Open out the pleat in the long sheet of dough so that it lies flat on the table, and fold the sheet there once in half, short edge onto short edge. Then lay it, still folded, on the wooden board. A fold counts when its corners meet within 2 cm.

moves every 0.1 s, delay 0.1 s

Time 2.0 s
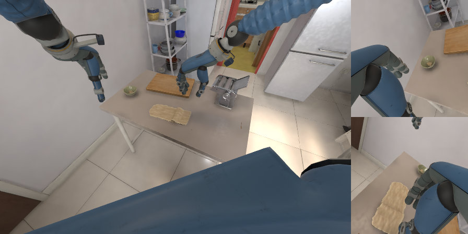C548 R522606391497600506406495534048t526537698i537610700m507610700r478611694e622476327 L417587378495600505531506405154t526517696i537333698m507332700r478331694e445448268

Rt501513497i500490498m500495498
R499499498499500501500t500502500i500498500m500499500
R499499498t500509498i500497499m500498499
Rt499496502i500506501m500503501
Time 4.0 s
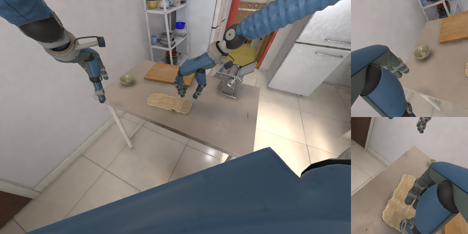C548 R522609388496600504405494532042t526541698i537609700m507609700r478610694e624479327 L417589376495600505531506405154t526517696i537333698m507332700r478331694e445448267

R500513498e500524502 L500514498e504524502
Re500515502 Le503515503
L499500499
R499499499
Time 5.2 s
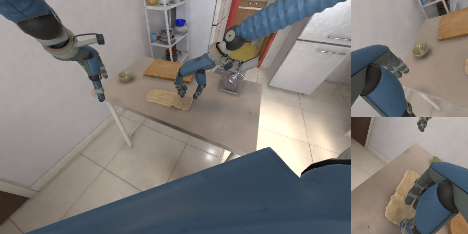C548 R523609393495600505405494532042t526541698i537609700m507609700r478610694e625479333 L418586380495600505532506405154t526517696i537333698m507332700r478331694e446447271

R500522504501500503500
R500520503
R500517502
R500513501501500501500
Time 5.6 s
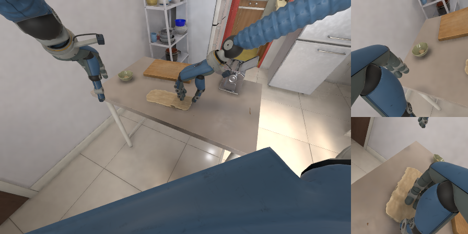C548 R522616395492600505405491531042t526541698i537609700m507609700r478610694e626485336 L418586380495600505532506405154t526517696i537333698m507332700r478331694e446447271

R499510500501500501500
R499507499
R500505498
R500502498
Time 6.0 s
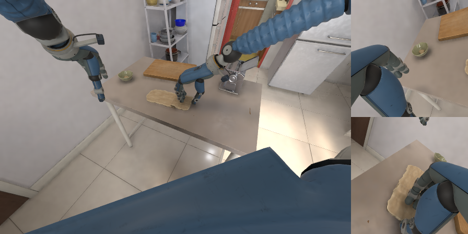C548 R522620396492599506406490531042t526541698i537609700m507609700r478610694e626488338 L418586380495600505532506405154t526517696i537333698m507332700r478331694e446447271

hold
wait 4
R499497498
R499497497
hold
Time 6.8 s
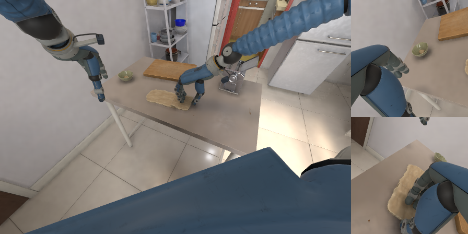C548 R522621395491599506406490531042t526541698i537609700m507609700r478610694e626489338 L418586380495600505532506405154t526517696i537333698m507332700r478331694e446447271

hold
R499498499
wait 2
R500499499
R500500499
R500501499
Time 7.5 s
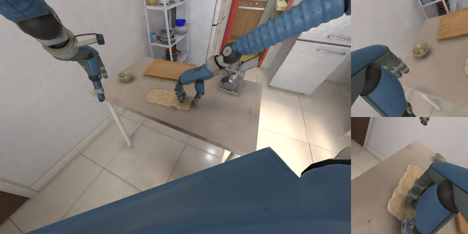C548 R522621395491599506406490531042t526541698i537609700m507609700r478610694e626488338 L418586380495600505532506405154t526517696i537333698m507332700r478331694e446447271

R500502500
hold
hold
hold
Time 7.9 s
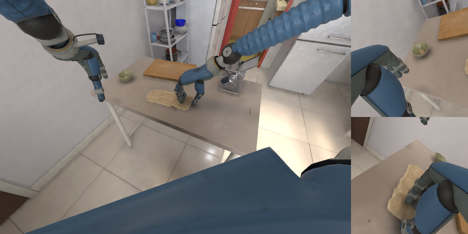C548 R522621395491599506406490531042t526541698i537609700m507609700r478610694e626489338 L418586380495600505532506405154t526517696i537333698m507332700r478331694e446447271

R500501499
hold
R500502498
R500503498t500499500
hold
Ri501500500
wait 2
R500502498t500501500i500499500r500494500
Rt500504499i499497499m500499499
R500501498t500508498i499495499m500498499
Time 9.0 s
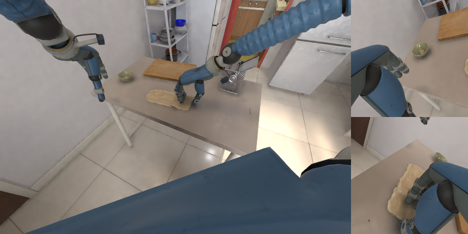C548 R522621396492599506406490531042t527541698i538609700m507609699r478608694e626489339 L418586380495600505532506405154t526517696i537333698m507332700r478331694e446447271

Rt501512497i500493498m500497499
Rt501510498m500497500
Ri500496499
Rt500503500i500497500m500498500r500499500
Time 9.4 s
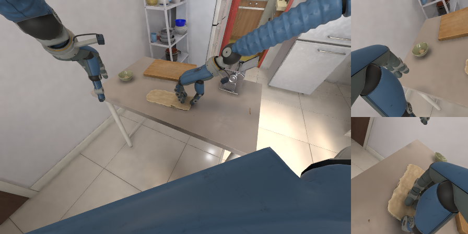C548 R522622396491599506406490531028t527551695i537604698m507606698r478604694e626489339 L418586380495600505532506405154t526517696i537333698m507332700r478331694e446447271

Ri500497500
Rt500503500i500496500m500498500r500498500
Rt500503500m500497500r500498500
Rt500504500i500496500m500497500r500497500
Rt500504499i500495499m500497499r500497500
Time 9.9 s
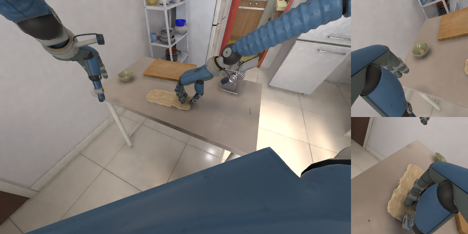C548 R522622396491599506406490531022t528555696i537601699m507603699r478601694e626489339 L418586380495600505532506405154t526517696i537333698m507332700r478331694e446447271

R501500498t500504499i500495499m500497500r500497500
Rt500504499i500495499m500497500
R501500497
Rm500497500r500499500
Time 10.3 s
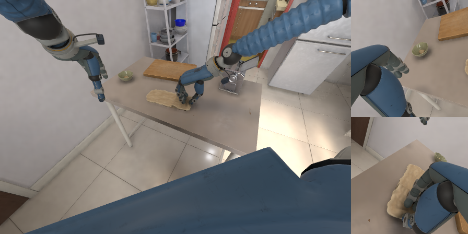C548 R522622396491599506406490531016t528558695i537598698m507601699r478598694e626489339 L418586380495600505532506405154t526517696i537333698m507332700r478331694e446447271

Rt500502500i500497500r500498500
Rt500502500
R501499498t500503500i500496499m500498499r500498500
Ri500496499m500497500r500498500
R501500498t500503500
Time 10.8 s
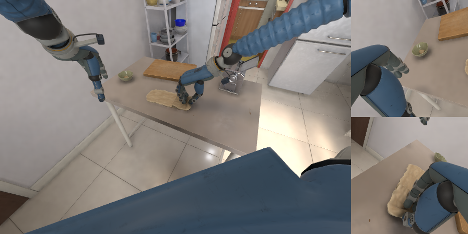C548 R522622395491599506406489531012t528560695i537596699m507599699r478596694e627489338 L418586380495600505532506405154t526517696i537333698m507332700r478331694e446447271

Ri499496499r500498500
Rt500503499m500497499r500498500
Ri500496499r500498500
R500499498
hold
R500499498
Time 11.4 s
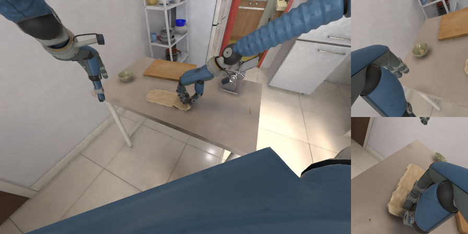C548 R523622395491599506406490531005t528563695i537593698m507595698r478593694e627489338 L418586380495600505532506405154t526517696i537333698m507332700r478331694e446447271

Rm500499500
hold
R500498498
R501495498
R502492498t500502500m500499500r500499500
R503489498
R504487498i500498500m500499500
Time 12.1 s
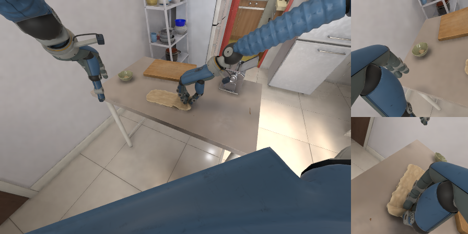C548 R523621395491599506406490531004t528563695i537592698m507594698r478592694e627489338 L418586380495600505532506405154t526517696i537333698m507332700r478331694e446447271

R504486498t500503500i500497500m500499500
R504487498r500499500
R503488498t500502500i500498500m500498500
R502490498t500502500i500498500m500498500r500498500
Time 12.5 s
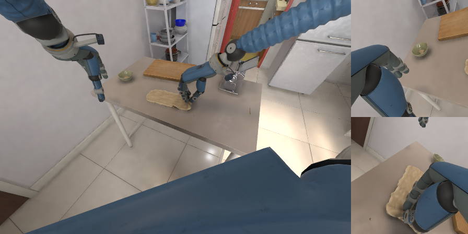C548 R525617395491599506406490531000t528565695i537589698m507593698r478591694e629487335 L418586380495600505532506405154t526517696i537333698m507332700r478331694e446447271

Rt498495503i500501502m500498501r500495500
Rt498495503i500500502m500498502
Rt499498502i500499501m500497501r500495500
Rt500503500i500495500m500496500
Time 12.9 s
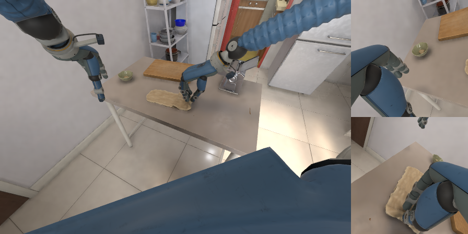C548 R525616394491599506406490531003t526561698i537590700m507591700r478587694e630486334 L418586380495600505532506405154t526517696i537333698m507332700r478331694e446447271

Rt500505500i500495500m500494500
R499499499t500497500i500502500m500501500r500506500
R497501499
R495505500
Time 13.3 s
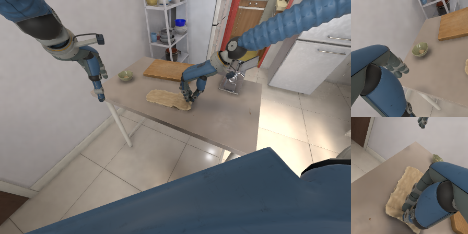C548 R525616394491599506406490531001t527561698i537588700m507588699r478589694e629486334 L418586380495600505532506405154t526517696i537333698m507332700r478331694e446447271

R494508501t500496500i500504500m500504500r500504500
R494510501
R495509500
R496506499
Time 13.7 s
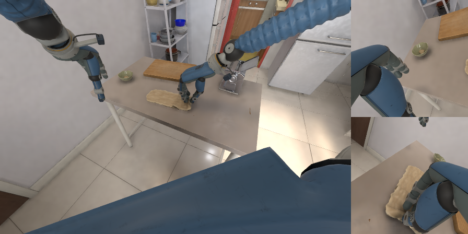C548 R523619395492599506405490531008t526558698i537592700m507592699r478593694e628487336 L418586380495600505532506405154t526517696i537333698m507332700r478331694e446447271

R498505498
R499506498
R500506498
R500505499
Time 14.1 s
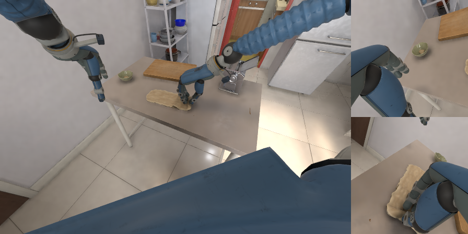C548 R523621395492599506406490531008t526558698i537592700m507592699r478593694e626488338 L418586380495600505532506405154t526517696i537333698m507332700r478331694e446447271

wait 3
R501503498
R503503497t500499500i500501500m499501500r500501500
R506503496t500498500i500502500
R508503495t500497501i500502500m499502500r500502500
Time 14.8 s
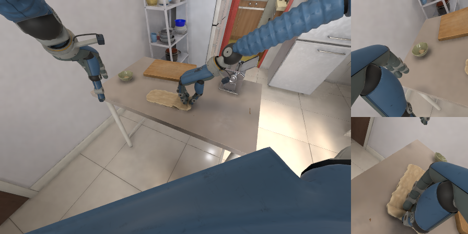C548 R523621395491599506406490531008t526558697i537592700m507592699r478593694e627489338 L418586380495600505532506405154t526517696i537333698m507332700r478331694e446447271

R510503495t500496501m500502500r500501500
R511503495t500495502i500501500m500502501r500501500
R512503494t500494501m501501500r500501500
R512503494t500493501m501502500r500502500
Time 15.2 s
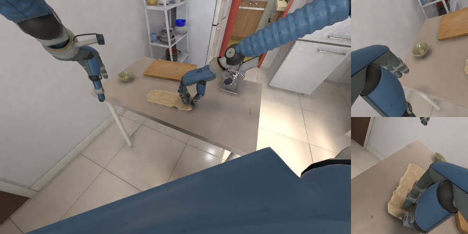C548 R525621394491599507406489531012t526558698i537596700m506596700r478595694e630490337 L418586380495600505532506405154t526517696i537333698m507332700r478331694e446447271

R513503494
R512503494t501493501i499500499
R512503494t501493501i499499499
R511503494t501493501r500501500
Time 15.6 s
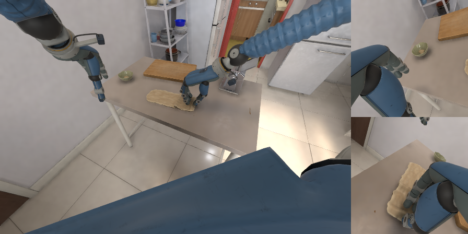C548 R528621393490599507406489531017t526555698i537597700m507598700r478597694e633490335 L418586380495600505532506405154t526517696i537333698m507332700r478331694e446447271

R509503494
R508503495
Rt500499500m500499499r500495500
Rt500505499i501497499m500498499
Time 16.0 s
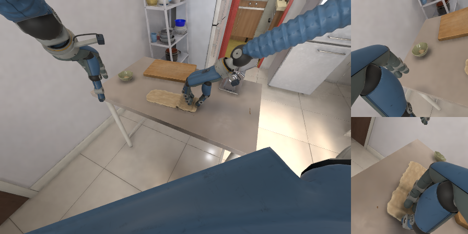C548 R531621392491599507406489531019t527553697i536597700m507598700r478597694e635491333 L418586380495600505532506405154t526517696i537333698m507332700r478331694e446447271

Rt501509498i500495498m500497499
Rt501510498i500493498m500497499
R501502498
Ri500496499
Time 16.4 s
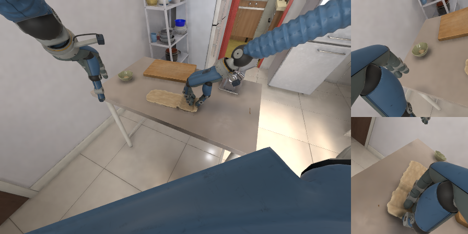C548 R532622392491599506406489531009t527560696i537595698m507595699r478592694e635491333 L418586380495600505532506405154t526517696i537333698m507332700r478331694e446447271

Rt500501500i500497500m500499500r500499500
Rt500499500i500498500
R503501497t500497501i500499500m500500501r500501500
R504502497t500493502i500503501m500503501r500505500
R506502496t499490502i500505501m500504501r500507500
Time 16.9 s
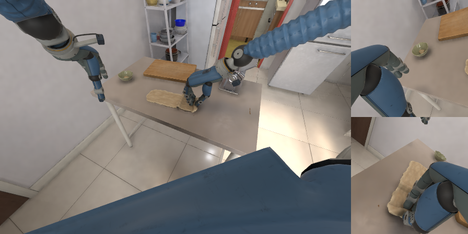C548 R532622392491599506406489531007t527561696i537594699m507595699r478592694e636491333 L418586380495600505532506405154t526517696i537333698m507332700r478331694e446447271

R508502496t499489502i500506501m500505501r500507500
R509502496t500489501i500505500m500505500r500505500
R509503496t500489501i501505500m500504500r500504500
R509503496t500490501i500504500m500504500
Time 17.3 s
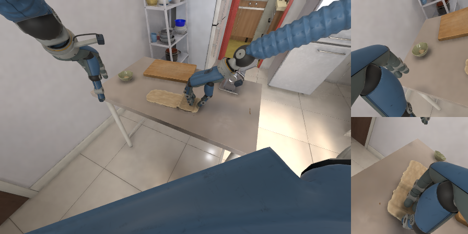C548 R534622392491599507406489531023t526552697i537601700m507601699r478600694e637491332 L418586380495600505532506405154t526517696i537333698m507332700r478331694e446447271

R509503496t500490502i500503500m499504501r500503500
R510502496t500491502i500502500
R511502495t500490501i500501499m500502500r500502500
R511503495t500491501
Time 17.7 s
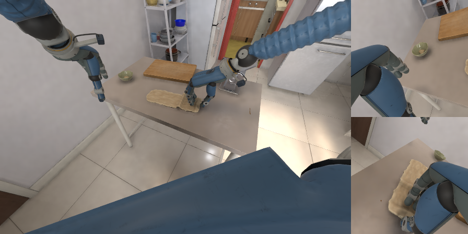C548 R536621391491599506406489531033t527547698i537606700m506606700r478604694e639492330 L418586380495600505532506405154t526517696i537333698m507332700r478331694e446447271

R510503495t500491501i500501500r500502500
R508503495
R507503495
Ri500498500
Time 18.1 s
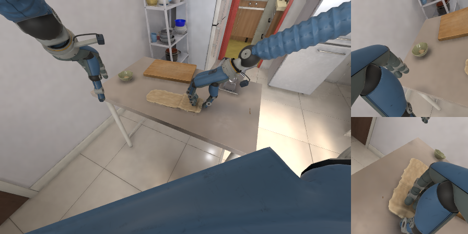C548 R539621390491599506406490531038t527544698i537607700m507607700r478606694e641492328 L418586380495600505532506405154t526517696i537333698m507332700r478331694e446447271

Rt499494501m500498499
hold
Ri500498499
Ri500498500m500498500
Rt499495502i500498500
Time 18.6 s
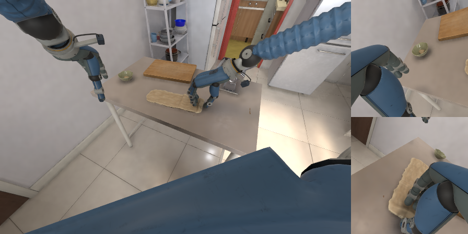C548 R540621390492599506406490531036t527543698i537605700m507605699r478606694e642492328 L418586380495600505532506405154t526517696i537333698m507332700r478331694e446447271

Ri500498500
R503503497t499496502
R504503497t499496501
R506503497
R506503497t499495500
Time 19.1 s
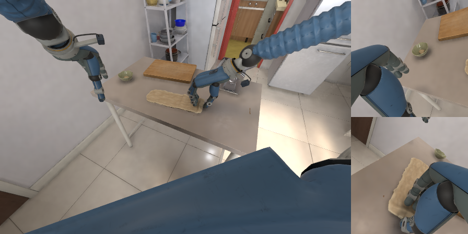C548 R540621390492599506406490531034t527545699i537605700m507605699r478606694e642492328 L418586380495600505532506405154t526517696i537333698m507332700r478331694e446447271

R506503497
R505503497
hold
Rt498494501
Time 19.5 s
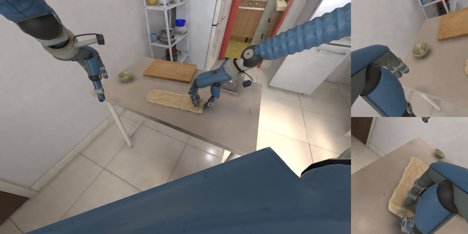C548 R541621390491599506406490531033t527545698i537605700m507605699r478606694e643493327 L418586380495600505532506405154t526517696i537333698m507332700r478331694e446447271

hold
R502502498
Rt498493501
hold
R502500498
R501495497t499494501
R503491496t499495501m500500501
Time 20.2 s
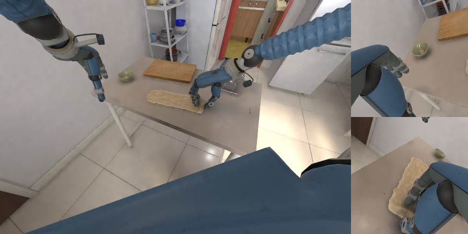C548 R542621390492599506406490531036t526543698i537605700m507605699r478606694e644493326 L418586380495600505532506405154t526517696i537333698m507332700r478331694e446447271

R505488495
R508488494500500499500t501503500
R511492493499500496500t501505499i500501500m500500499
R511498494498500495500t501505499
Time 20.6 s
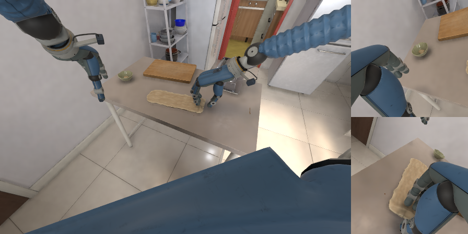C548 R544619388492599506406490531038t526540699i537604700m507605700r478606694e645492324 L418586380495600505532506405154t526517696i537333698m507332700r478331694e446447271

R509504495
R506508497499500497500
R503509498
R502507498
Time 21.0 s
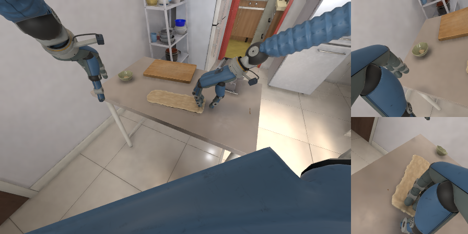C548 R547620387496600504405494532035t526544698i537605700m507605699r478606694e644489323 L418586380495600505532506405154t526517696i537333698m507332700r478331694e446447271

R500504498
hold
R500502499m500501501
hold
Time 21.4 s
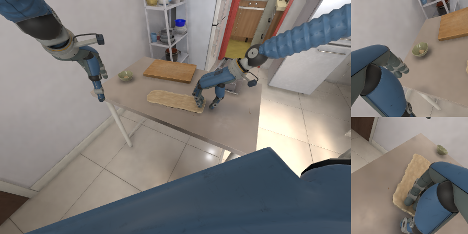C548 R547621387496600505405494532034t526544698i537604699m507604699r478606694e644490324 L418586380495600505532506405154t526517696i537333698m507332700r478331694e446447271

hold
R501496499
R500490499i500501501
R497482500e498497499
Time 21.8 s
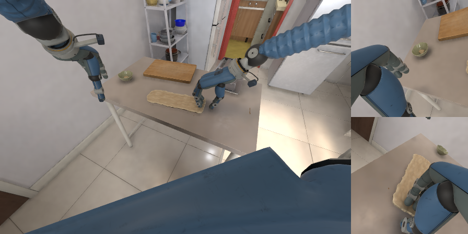C548 R547621387495600505405494531034t526544698i537605699m507604699r478606694e644490324 L418586380495600505532506405154t526517696i537333698m507332700r478331694e446447271

R491476502t500498500i500502500m500503500r500502500
R483478504m500502500
R475485506t500497500i500503500m500503500r500504500
R467493509t500497500i500504500m500503500r500504500
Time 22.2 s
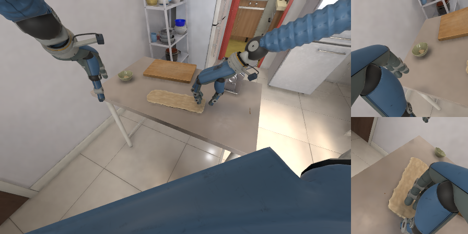C548 R542617387496600505405494531038t526543698i537607700m507607700r478608694e641489322 L416587379495600505532506406154t526517696i537333698m507332700r478331694e444449269

R460496511t500497500m500504500
R454496513t500495500i500505500m500505500r500505500
R450495514t501497500i500503500m500503500r500503500
R447494516501500502500t501493500i500507500m500506500r500507500
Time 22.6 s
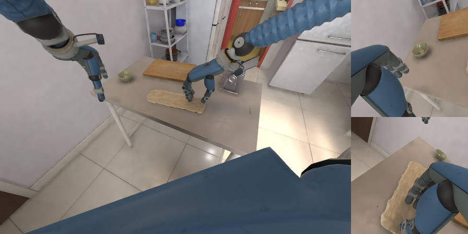C548 R532614392497600504405496532048t526538698i537612700m507612700r478613694e632483330 L418586380495600505532506405154t526517696i537333698m507332700r478331694e446447271

R446494516t500497500i500503500m500503500r500502500
R448494516t500492500i500507500m500507500r500507500
R452494515502500502500t500497500i500502500m500503500r500502500
R458494513t500493500i500506500m500506500r500506500
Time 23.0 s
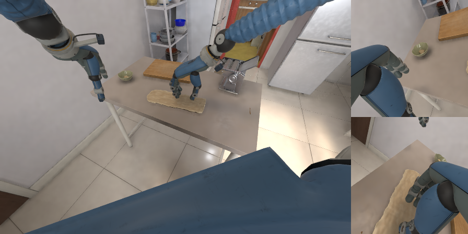C548 R516613397497600503405496531060t526532698i537618700m507618700r478619694e618481339 L418586380495600505532506405154t526517696i537333698m507332700r478331694e447447270

R465495510
R476495507502500502500
hold
hold
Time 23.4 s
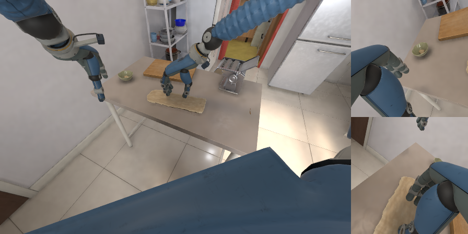C548 R505612401497600504405496531070t526527698i537623700m507623700r478623694e607481343 L418586380495600505532506405154t526517696i537333698m507332700r478331694e447447270

hold
hold
hold
R498506501500500501500
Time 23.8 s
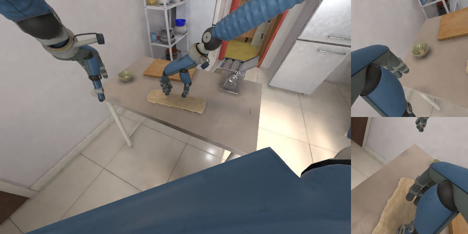C548 R504612401496600505405494531070t526527698i537623700m507623700r478623694e607481343 L418586380495600505532506405154t526517696i537333698m507332700r478331694e447447270

R498513502501500502500
R498520503
R498521502
R499517500
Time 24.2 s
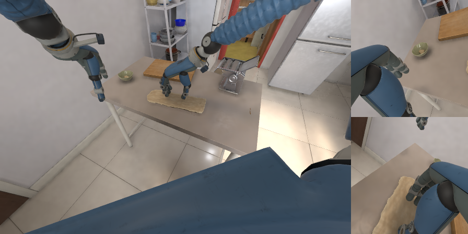C548 R504616402494600505405493531070t526527698i537623700m507623700r478623694e608484345 L418586380495600505532506405154t526517696i537333698m507332700r478331694e447447270

R499514498
R500509498
R501507498500500500500
hold
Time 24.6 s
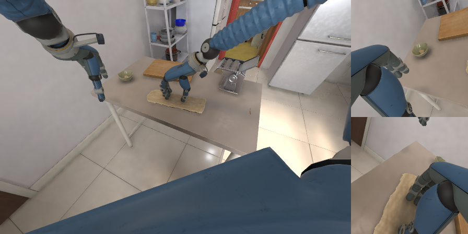C548 R504621402494600505405492531070t526527698i537623700m507623700r478623694e607487347 L418586380495600505532506405154t526517696i537333698m507332700r478331694e447447270

hold
hold
Rt500502500m500499499r500497500
Rt500507499i500496499m500498499r500494500
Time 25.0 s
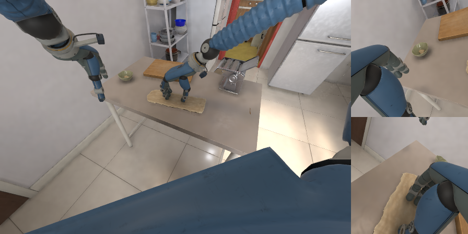C548 R504621403494600505405493531070t526527698i537623700m507623700r478623694e606487348 L418586380495600505532506405154t526517696i537333698m507332700r478331694e447447271

Rt501512499i500493499m500496499r500494500
R500501498t501518498i499491499m500495499
R499501498t501520497i499491499m500495499
Rt501519497i500491499m500494499r500497500
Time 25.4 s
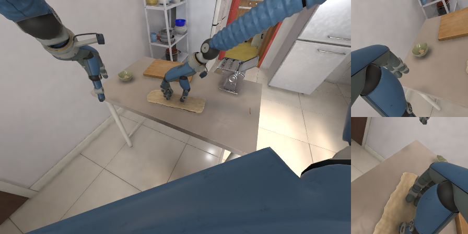C548 R504621403495600505405493531054t527537697i537616699m507618699r478617694e606487348 L418586380495600505532506405154t526517696i537333698m507332700r478331694e447447271

Rt501512498i500492499m500495500r500496500
R500500498t500503500i500495499r500495500
Rt500497501i500497500m500498501r500495500
Rt500495502i500499501r500495500
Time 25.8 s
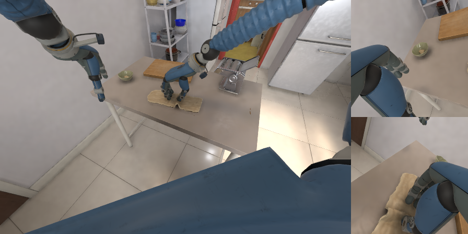C548 R504622402494600505405492531036t527550695i537610698m507613698r478612694e607487348 L418586380495600505532506405154t526517696i537333698m507332700r478331694e447447270

Rt500494502i500500501
Rt500493501i500501500r499500500
Rt500491501i500503500m500501500r500504500
Rt500489502i500504501m500502501r500506500
